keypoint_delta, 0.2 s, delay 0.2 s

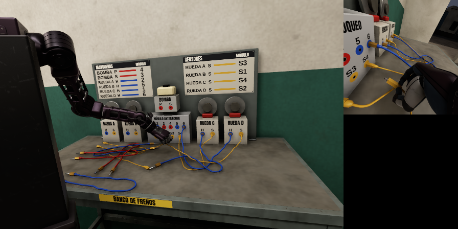R -55 374 972, 16 90 40, 90 3 -43, 1, tips 16 27 90, 16 44 91, 5 37 53, -8 35 47, -18 35 43. Base. Camera 423, -2 22 97, 100 7 0

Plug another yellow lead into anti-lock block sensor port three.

R527516540478500503472500513t501512494i502489492m500500500r500500500l500500500 B500500500
